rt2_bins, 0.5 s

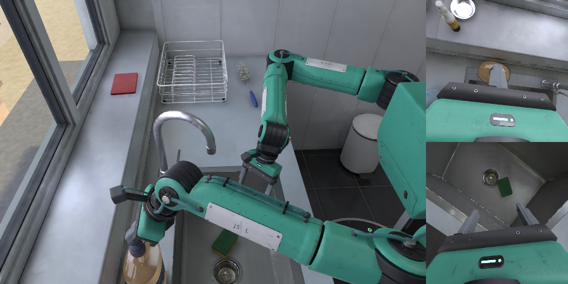R 568 -20 882, 26 27 -93, 71 -71 -1, 88. L 881 243 1084, 58 -1 -81, -1 -100 0, 0. Camera 702 608 1708, -1 -72 -69, -100 3 -2

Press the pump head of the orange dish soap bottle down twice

0 128 128 128 128 128 128 52 128 128 139 128 128 128 255
